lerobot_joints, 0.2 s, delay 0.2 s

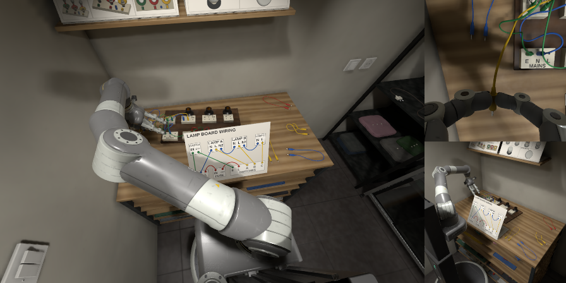R joints -66 66 -56 66 28 77 93, 643 427 173, 14 -2 -99, -18 -98 0, 3, tips 0 -17 157, 30 126 155, 0 10 159, -30 125 157. Torso joints 839. Base. Head -9 55. Camera 11 146 877, 56 -9 -82, -16 -99 0
{"j1.pos": -65.7, "j2.pos": 66.0, "j3.pos": -56.3, "j4.pos": 66.1, "j5.pos": 27.7, "j6.pos": 77.1, "j7.pos": 92.9, "grip.pos": 2, "thumb_x.pos": 0.0, "thumb_y.pos": -16.6, "thumb_z.pos": 157.2, "index_x.pos": 30.3, "index_y.pos": 125.9, "index_z.pos": 155.3, "middle_x.pos": 0.0, "middle_y.pos": 9.7, "middle_z.pos": 159.5, "ring_x.pos": -30.3, "ring_y.pos": 125.1, "ring_z.pos": 156.7, "t1.pos": 839.0, "forward.pos": 0.0, "left.pos": 0.0, "turn_left.pos": 0.0, "pan.pos": -9.3, "tilt.pos": 55.1}

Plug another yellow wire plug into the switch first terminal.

{"j1.pos": -64.8, "j2.pos": 56.3, "j3.pos": -56.6, "j4.pos": 69.3, "j5.pos": 22.5, "j6.pos": 74.6, "j7.pos": 79.0, "grip.pos": 0, "thumb_x.pos": 0.0, "thumb_y.pos": -9.5, "thumb_z.pos": 153.2, "index_x.pos": 30.3, "index_y.pos": 125.9, "index_z.pos": 155.4, "middle_x.pos": 0.0, "middle_y.pos": -3.3, "middle_z.pos": 151.4, "ring_x.pos": -30.3, "ring_y.pos": 126.4, "ring_z.pos": 155.3, "t1.pos": 838.9, "forward.pos": 0.0, "left.pos": 0.0, "turn_left.pos": 0.0, "pan.pos": -9.3, "tilt.pos": 55.1}
